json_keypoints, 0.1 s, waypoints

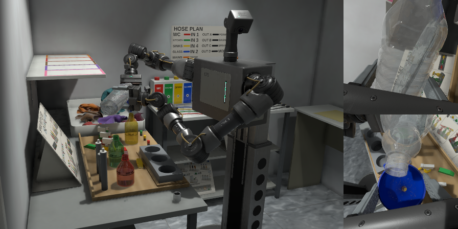R 383 -373 279, 28 58 -77, 90 -44 0, 83. L 514 -260 315, 73 -69 0, -11 -11 -99, 79. Base. Camera 1110 1188 695, -51 -81 -29, -85 53 2
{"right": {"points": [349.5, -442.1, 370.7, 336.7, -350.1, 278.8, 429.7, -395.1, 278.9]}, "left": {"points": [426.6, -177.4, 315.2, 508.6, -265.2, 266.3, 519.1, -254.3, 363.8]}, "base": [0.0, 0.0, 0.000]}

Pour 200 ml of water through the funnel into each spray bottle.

{"right": {"points": [349.1, -441.6, 371.6, 337.6, -350.6, 279.3, 428.0, -394.9, 279.2]}, "left": {"points": [426.3, -177.3, 316.2, 508.9, -264.6, 271.0, 518.2, -254.9, 361.3]}}
